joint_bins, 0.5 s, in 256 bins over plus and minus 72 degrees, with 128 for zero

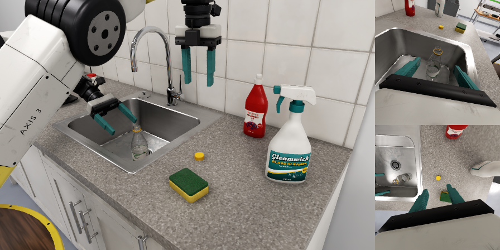R joints -1 44 15 43 -19 96 -5, 721 -129 1164, 0 0 -100, 26 -97 0, 55. L joints 37 53 20 78 34 72 -125, 669 201 943, 8 -86 -50, -100 -9 0, 100. Camera 182 -557 1384, 66 59 -46, 65 -76 -4

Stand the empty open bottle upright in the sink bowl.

128 128 128 128 128 128 128 128 130 115 127 126 130 142 135 232
